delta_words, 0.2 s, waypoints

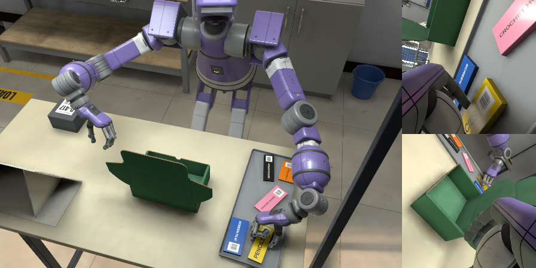R -357 926 813, -11 94 -34, 95 0 -30, 43, tips 15 18 124, 21 75 125, 4 76 125, -12 76 122. L 176 1099 529, -24 84 -48, 90 1 -43, 28, tips 13 -16 125, 15 -75 125, 6 -44 74, -10 -40 66. Base. Camera 1916, -1 74 67, 100 2 0

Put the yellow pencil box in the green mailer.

R near 1 open 1t500501500i500500500m500500501r500500500 L down 3 tipaway 0 close 16t502499500i500501500m500500500r500500500 B500500500
